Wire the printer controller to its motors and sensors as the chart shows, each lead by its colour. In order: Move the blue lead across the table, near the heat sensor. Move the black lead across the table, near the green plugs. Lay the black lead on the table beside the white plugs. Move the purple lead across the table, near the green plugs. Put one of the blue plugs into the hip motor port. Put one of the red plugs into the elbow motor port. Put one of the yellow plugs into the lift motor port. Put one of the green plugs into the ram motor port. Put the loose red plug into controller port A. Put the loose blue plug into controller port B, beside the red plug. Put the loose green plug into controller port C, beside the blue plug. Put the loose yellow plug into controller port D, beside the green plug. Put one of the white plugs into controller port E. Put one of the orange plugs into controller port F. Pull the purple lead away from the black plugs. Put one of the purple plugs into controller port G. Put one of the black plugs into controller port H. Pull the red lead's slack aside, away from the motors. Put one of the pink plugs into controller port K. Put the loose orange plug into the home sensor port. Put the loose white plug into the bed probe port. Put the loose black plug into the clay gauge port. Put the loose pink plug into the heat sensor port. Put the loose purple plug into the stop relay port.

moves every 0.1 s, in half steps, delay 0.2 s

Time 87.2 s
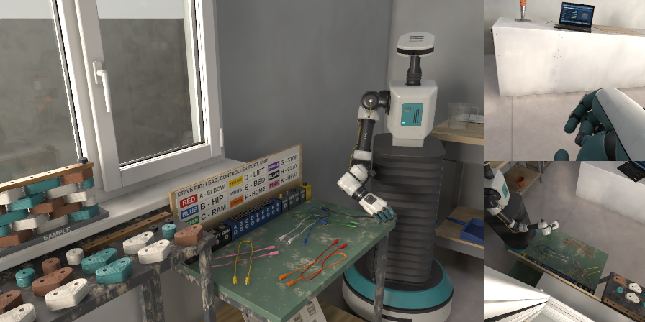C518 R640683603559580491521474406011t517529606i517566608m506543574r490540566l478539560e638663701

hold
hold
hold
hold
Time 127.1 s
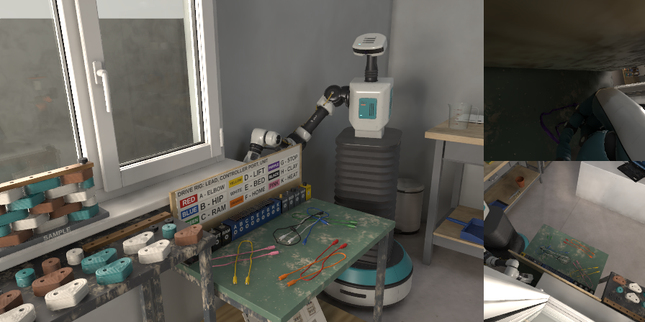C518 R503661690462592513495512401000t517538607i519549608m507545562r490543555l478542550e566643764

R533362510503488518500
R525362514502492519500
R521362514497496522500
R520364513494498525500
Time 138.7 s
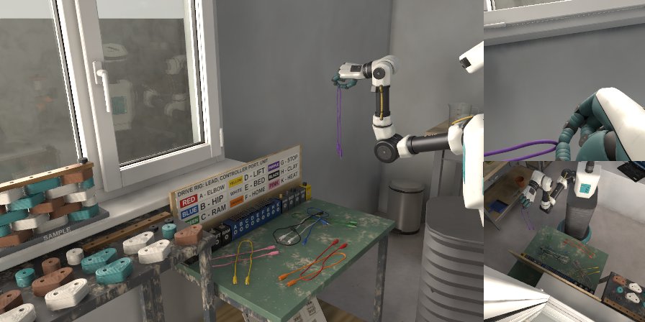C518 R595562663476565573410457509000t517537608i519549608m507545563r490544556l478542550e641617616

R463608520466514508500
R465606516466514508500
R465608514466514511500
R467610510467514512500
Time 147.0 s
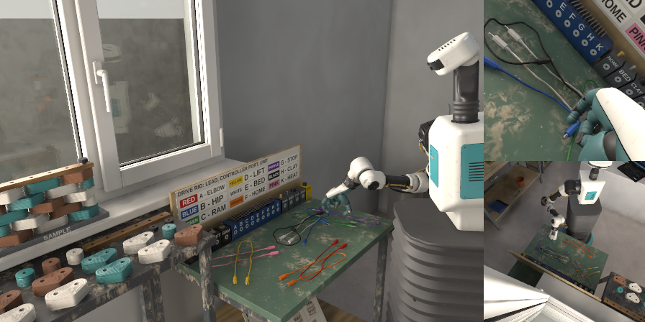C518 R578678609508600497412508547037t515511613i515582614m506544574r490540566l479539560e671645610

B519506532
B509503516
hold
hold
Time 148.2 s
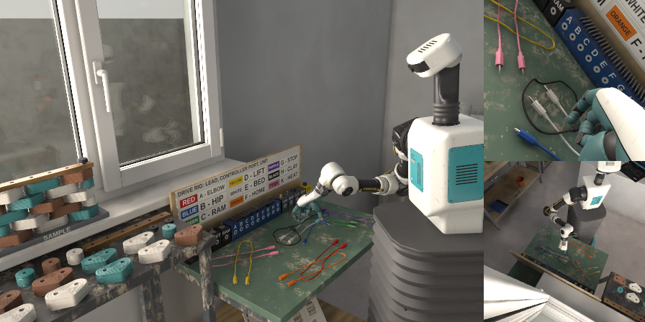C518 R557678597508600498407508536037t515511613i515582614m506544574r490540566l479539560e652644610

R496516499492502510500t501510494i501490495
R496524499487504515500t501507498i501493499
R496532499481504518500t501507500i501495500
R495536497478504519500t500502500i500498499
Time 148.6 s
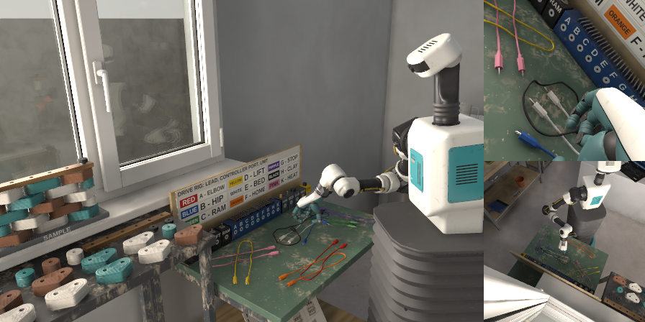C518 R556681597502600493407504537019t517523606i517570608m506544574r490540566l479539560e656639614

R496538493475504518500t500506498i502490496m500500498r500501498l500500498
R496534491478504513500t500501500i500498500m501500500r500500501l501500500
R498526490485504507500t500500499i500499500m500500501r500500501
R498516490t501507497i501494498m500500499r500500499l500501499
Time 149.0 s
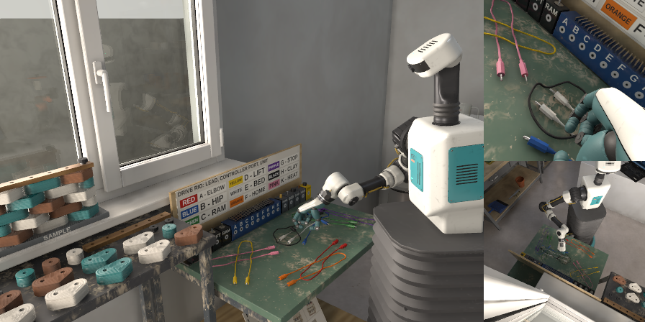C518 R555689596490597477408500540009t517529606i518562606m506544573r490540565l479539559e660634616

R498506492t500500501i499501501m500500501r499500500l500500501
Rt500499501l500500501
Rt500496502i499505502r500500501
hold
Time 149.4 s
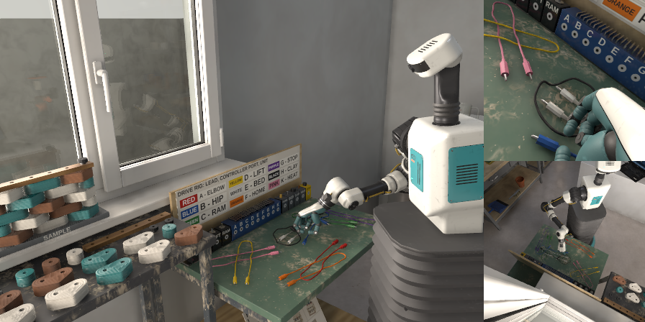C518 R554691595489596475409500540008t517530606i518563607m506544574r490540566l479539560e662638613

hold
R497506495500498500500
R494516489
R491526488500496500500
R493528487
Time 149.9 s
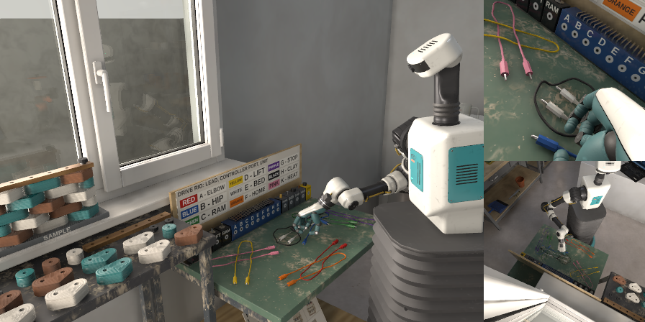C518 R554692594489596475408500540011t518529606i518565608m506544574r490540566l479539560e662641610

R496524491
R499518494
hold
R500502498
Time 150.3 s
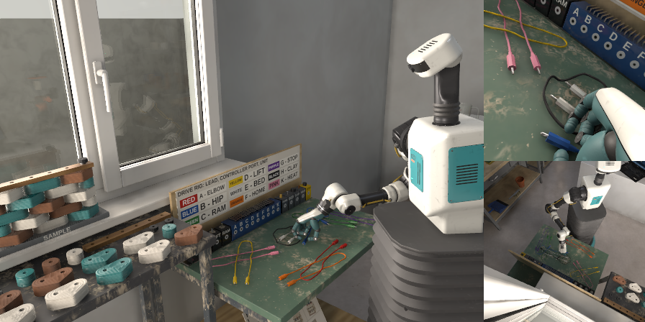C518 R553698592489596474408500538011t518529606i518565608m506544574r490540566l479539560e661647602

R500500498
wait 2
R500500498t500505500i500496501
R499502496
R500502498i501495500
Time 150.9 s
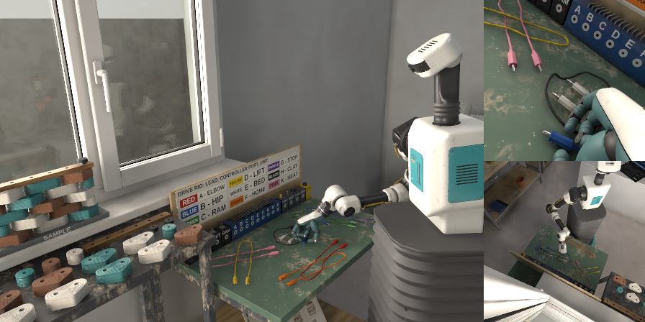C518 R553698592489596475408500538011t518529606i518565607m506544574r490540566l479539560e661648601

Rt500502500i501495500
Ri499500500
Rt500498500i499500500
Rt501503497i501494497m500500499r500500499l500500499
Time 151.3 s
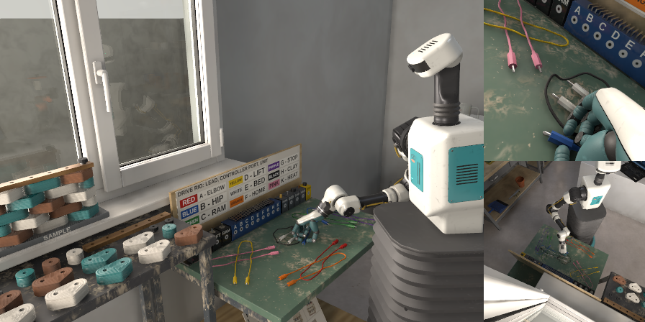C518 R552698593489596475408499538004t518534607i518561608m506544574r490540566l479539560e661648601

R502502500t500503500i500496501m499500500r499500500
Ri500496501m499500500r500500501
Rt500504499i500497499r500500499
Rt501513492i502488493m501500497r500500497l500500498
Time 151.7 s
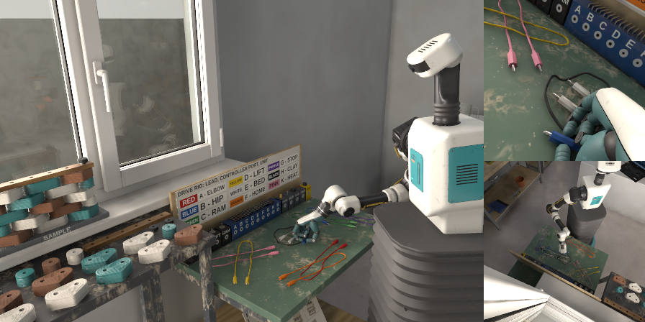C518 R553699593489596475408499538001t518535606i518559607m506543574r490540566l479539559e661648601

Rt503521486i505481487l501500497
Rt503522485i505479486m500500497r500500497
Rm500500497r500500497l501501497
Rm500500497
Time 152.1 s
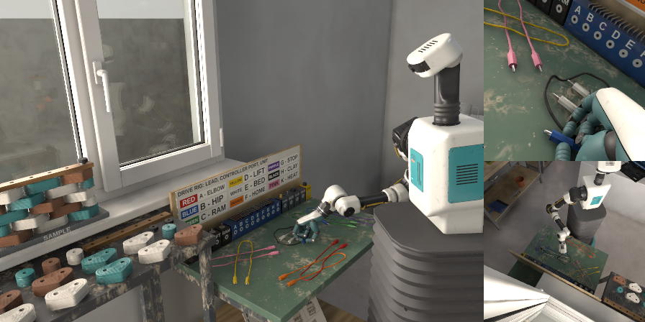C518 R553698592489596475408499538000t518536606i518559607m507544571r490540563l479539557e661648601

Rm500500497r500500497l500501498
Ri505478485m500500497r500501497l500500498
hold
Rt503522484m500500497r500501498l500501498
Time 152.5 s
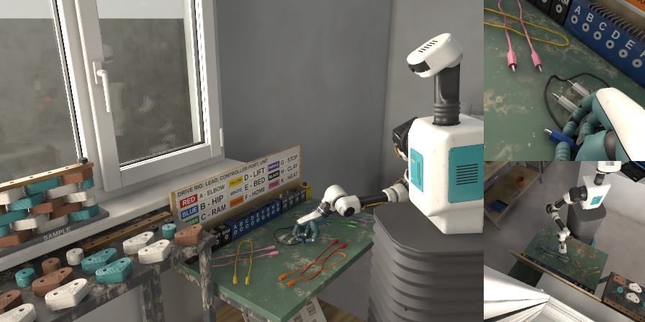C518 R553698592489596475408499538000t518537606i518559607m506544568r490540560l479540554e661648601

R502494498
R500482498
R493458497498506498500t502522485i505478485m500501498r500501498l500501499
R483434498496514499500t502519488i504482488l500501498
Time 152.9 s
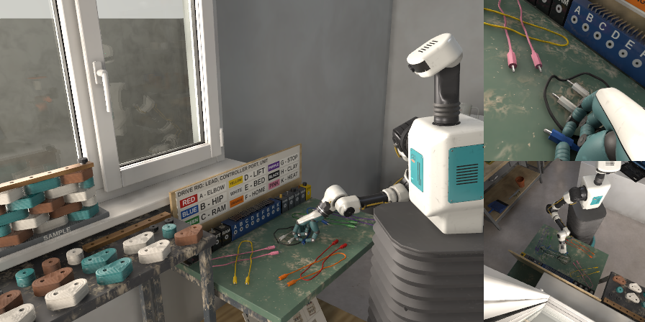C518 R553698593489596475408500538000t519537606i518559608m506544565r490541557l478541552e661647602

R468412495489528498500t501514491i503485491m500501498r500501498
R457402491484542499500t500511494i502488494m500501498r499501499
R452402488478550501500t501512493i503488493m500501499r499502499
R452406488474552502500t501514491i503486491r500501500
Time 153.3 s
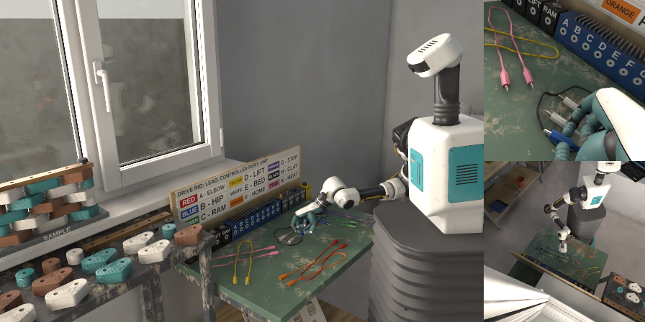C518 R549685592486595471414503550000t518537606i518558608m506545562r490542555l478542550e655646607

R457416489472550502500t502517490i503483489m500500501l500500501
R461422490470548504500t502518489i500482488
R470438492474542504500t503520487i503480486
R478450493478534501500t504521486i505480485
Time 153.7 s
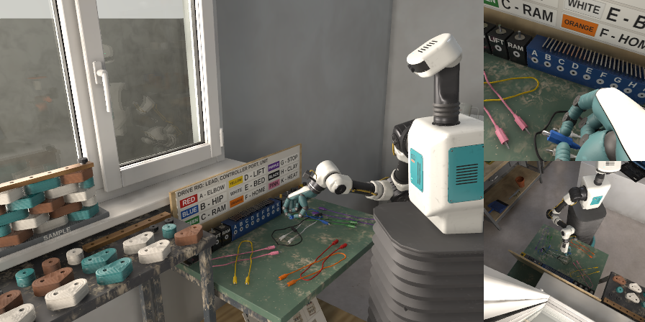C518 R539667590473588462436513575000t518537606i519558608m506545562r490543555l478542550e641653602

R486466493485522499500t504520487i505480486
R490476494490514500500t503516490i504484489m500500499l501500499
R495488497t502512493i503488492r499501499
Rt502511494i503489493
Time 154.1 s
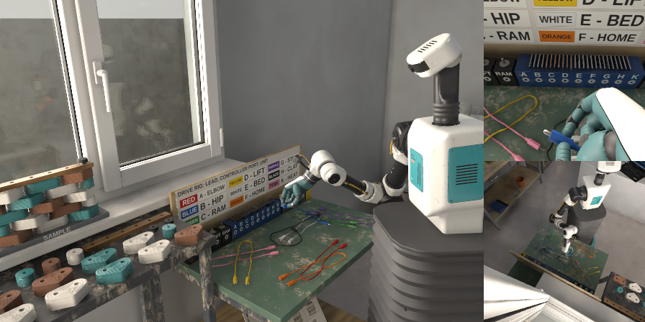C518 R535658589464582456453524585000t518537606i518558609m506545562r490543555l478542551e632656599

Ri501489493
Ri497489493m500500501r500500501l500500501
hold
R502494498
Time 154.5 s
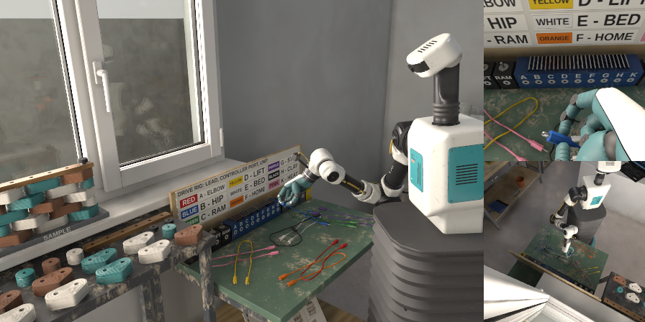C518 R534657589463582456454525585000t518537606i520558608m506545562r489544555l478542550e632655599

R502482498e502486502
R499466496500500502500e501472494
R499450496e500460490
R502452498e502456489
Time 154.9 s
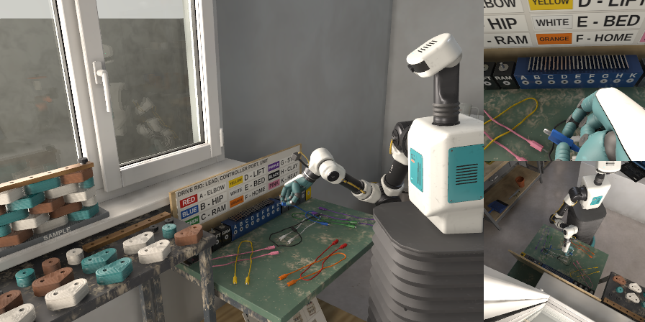C518 R534656589463582456454525585000t518536606i518558608m506545562r490544556l478542551e632653599

R502462498e502462489
R502484498500500498500e503480493
hold
hold
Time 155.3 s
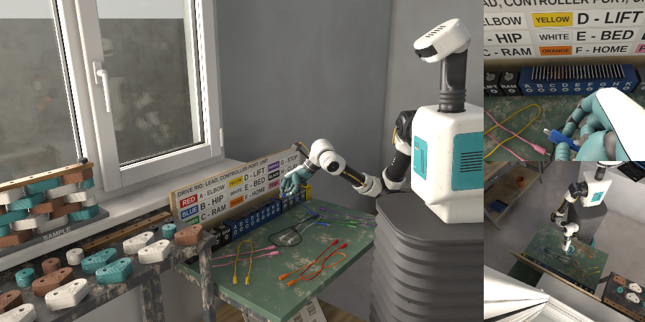C518 R534647589462581456454525585000t518536606i518558608m506545562r490544556l478542551e632647596

hold
hold
hold
B501501501
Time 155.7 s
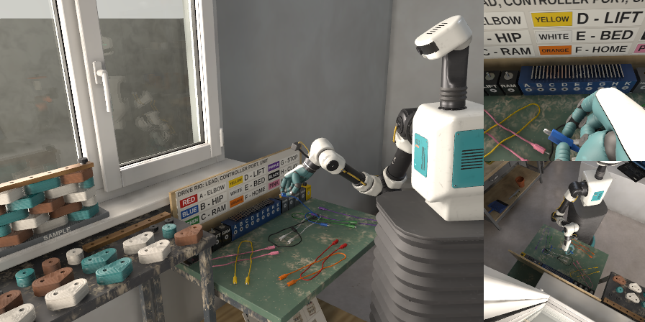C518 R534648589463582456454525585000t518536606i518558608m506545562r490544556l478542551e632647596

B508507510
B519518523
B530529536
B536534542
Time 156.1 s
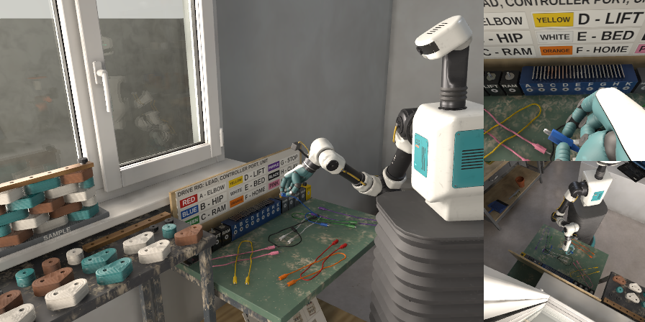C518 R532647586463581455452525584000t518536606i518558608m506545562r490544556l478542551e626647592

R490498489 B535533541
B529527534
B516515520
hold
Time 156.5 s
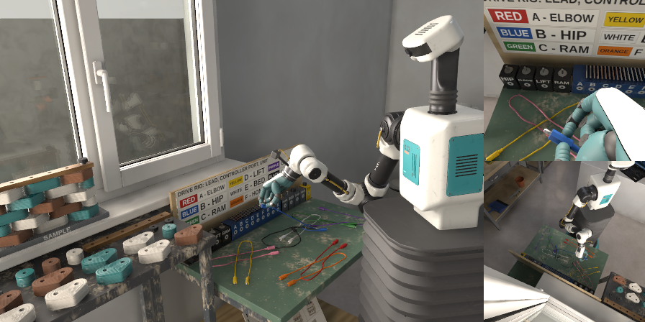C518 R508648558469582452443525579000t518536606i518558608m506545562r490544556l478542551e603647577

Rt502513493i502488493
hold
hold
hold
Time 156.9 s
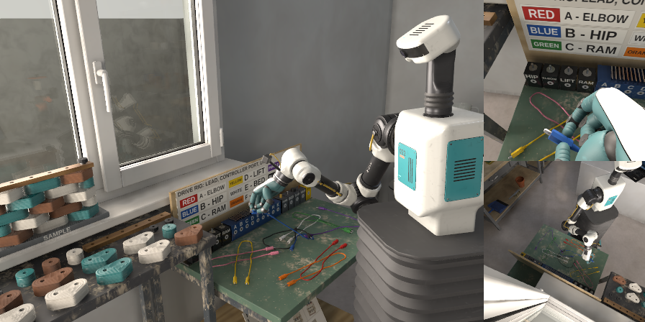C518 R507647555470581451441525577000t518536606i518558608m506545562r490544556l478542551e601646578

hold
hold
hold
hold
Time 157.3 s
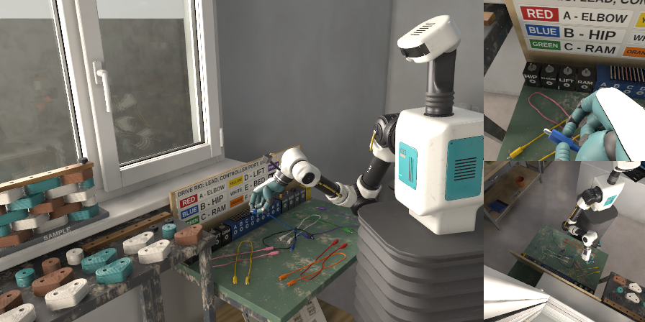C518 R505647554470582451442525577000t518537606i518558608m506545562r490544556l478542551e601647576

hold
hold
R496500494496504500500
R492506495492510499500
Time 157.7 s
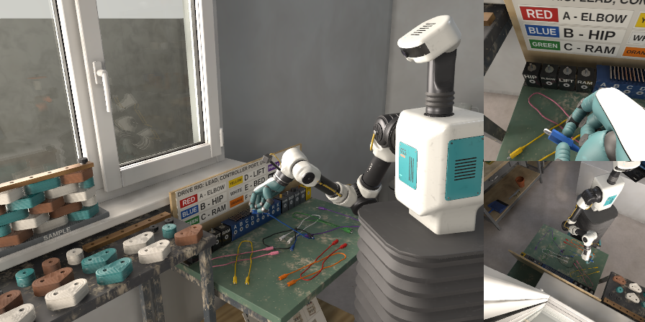C518 R506648554470582451442525577000t518537606i518558608m506545562r490544556l478542551e601647576

R484516493484520497500
R477524489476528496500
R467536484468538494500
R459544483463546490500
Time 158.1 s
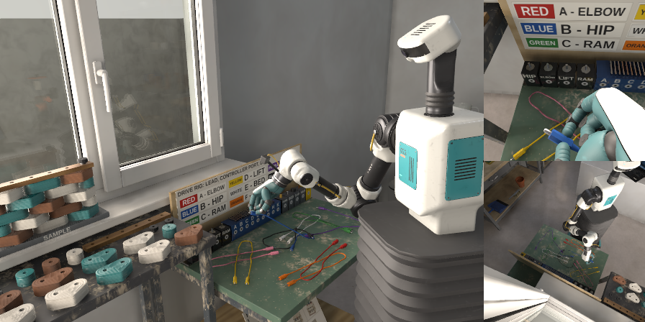C518 R503650553466578447449532580000t518537606i518558608m506545562r490544556l478542551e599649571

R453550481463550488500
R451552479463552486500
R450554475465552486500
R448554475467554486500i503487492
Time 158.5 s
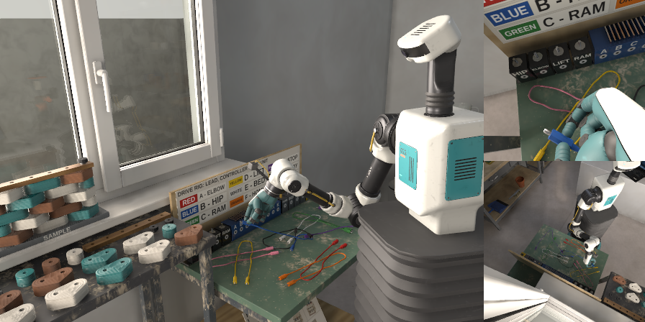C518 R494659550453567442478555581000t518537606i518558608m506545562r490544556l478542551e593653558

R446558475469554484500t503515492i503486491
R444558475473556484500t503517490i504484489
R444556477477556483500t503519488i504482487
R447550481483552483500t504521486i505480485
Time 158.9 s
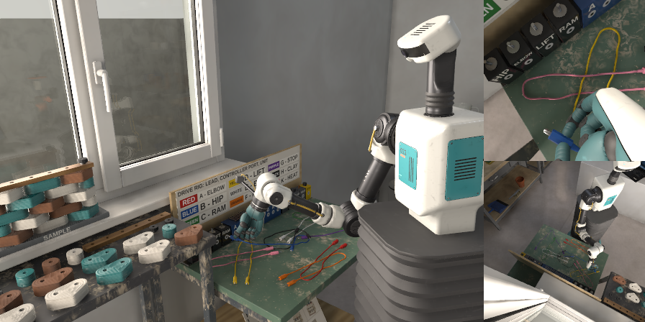C518 R483671546440559447512573567000t518537606i518558608m506545563r490544556l478542551e583652546

R449542491487542487500t504523484i505478483
R456534503493532490500
R469522510498520494500
R481510513
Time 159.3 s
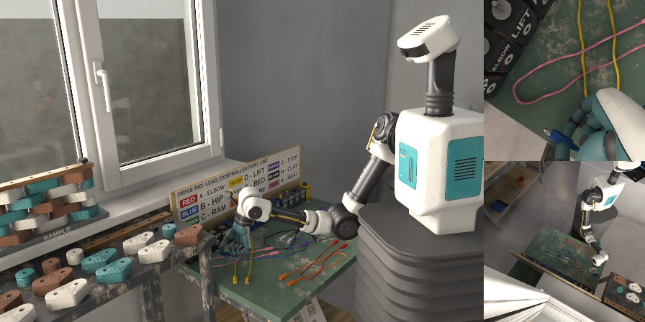C518 R472681544431561461540577550000t519537606i518558608m506545563r490544556l478542551e572648539

R491500509t503521486i505479485
Rt503517489i504483488m500500499r500500499l500500499
Rt502513493i503487492m500500498r500500498
Rt501511494i502489493m500500499r500500499
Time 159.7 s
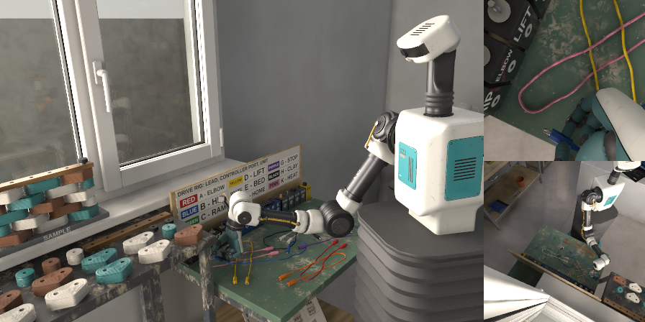C518 R468684546430562466544576547000t519537606i518558608m506545562r490544556l478542551e569646539

hold
Rt502511494m500500501l501500501
hold
hold
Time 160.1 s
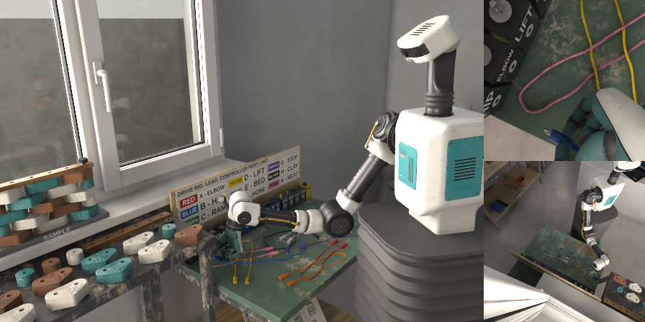C518 R468684546430562466544576547000t518537606i518558608m506545561r490544555l477542550e569646539

R504496498
hold
hold
hold
